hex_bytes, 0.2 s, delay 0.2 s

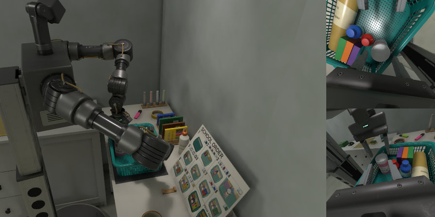R -120 813 1053, -67 27 69, 73 9 68, 42. L -198 834 1126, 0 100 -1, -83 0 -56, 69. Base. Camera 1820, 2 51 86, 100 -4 0

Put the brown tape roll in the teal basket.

67375C64075E6359CBC7C6576EF77C8027E753D606800800800
